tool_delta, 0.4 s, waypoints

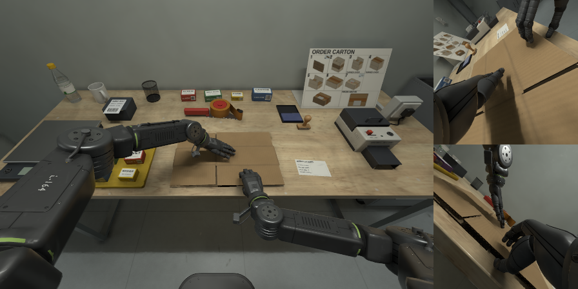R 98 572 312, -7 87 50, -12 -50 86, 34, tips 13 16 104, 18 63 105, 3 63 105, -10 64 102, -23 65 92. L -10 590 438, -6 100 -1, -96 -6 -27, 26, tips 46 -87 62, 23 -121 81, 3 -131 83, -15 -122 82, -33 -101 75. Base. Head 0 49. Camera 1476, 0 75 66, 100 0 0

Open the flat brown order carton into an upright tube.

R498503503500500500501t500499500i500500500m500500500r500500500l500500500 L500501504497501500485t500500500i500500500m502511512r499500500l500500500 B500500500 E500500
